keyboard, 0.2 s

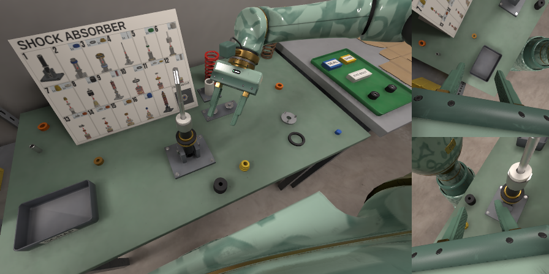R 42 347 288, -32 70 -64, -89 1 46, 52. L -440 179 131, 27 94 23, 64 0 -77, 56. Camera 544, 0 84 55, 100 0 0

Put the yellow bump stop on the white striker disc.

R> d31 f38 s16 q4 z4
